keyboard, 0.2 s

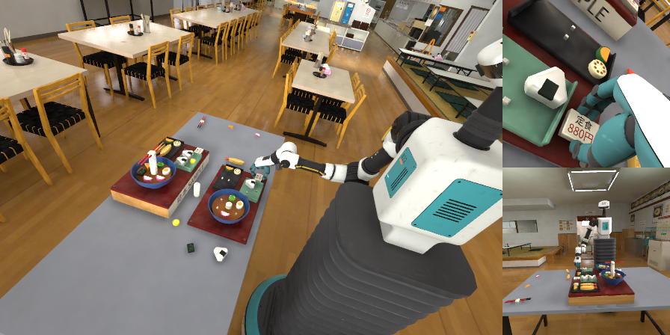R 180 801 891, 1 100 1, -96 1 30, 31, tips 15 23 124, 24 69 126, 6 70 125, -10 43 56, -22 42 51. Base. Camera 1602, 11 64 76, 99 -17 0

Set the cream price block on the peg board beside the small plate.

> f6 x14
